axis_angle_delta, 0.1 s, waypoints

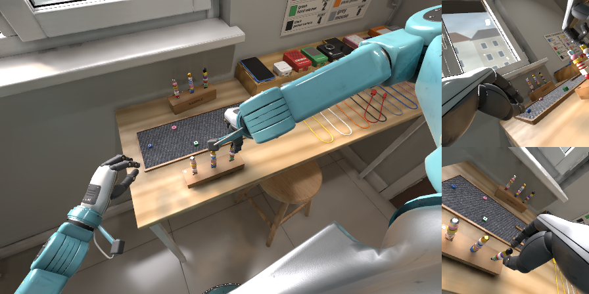R 438 -227 102, 1 0 -100, 95 -30 0, 12, tips 15 28 124, 15 66 126, 7 43 71. L 519 21 55, 50 -64 -59, -54 30 -79, 2, tips 15 -38 124, 21 -55 125, 4 -56 125. Base. Camera 165 -36 526, 52 -29 -80, -49 -87 0

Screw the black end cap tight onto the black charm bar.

right position: 0.2 0.3 -0.2; rotation: 0.00 0.00 1.00 3.5; gripper: 1.2; thumb: 0.0 0.0 0.0; index: 0.0 -0.1 0.0; middle: 0.0 0.1 0.2
left position: 0.1 -0.1 0.0; gripper: 0.2; thumb: 0.0 0.0 0.0; index: 0.0 0.0 0.0; middle: 0.0 0.0 0.0
base: 0.0 0.1 0.0
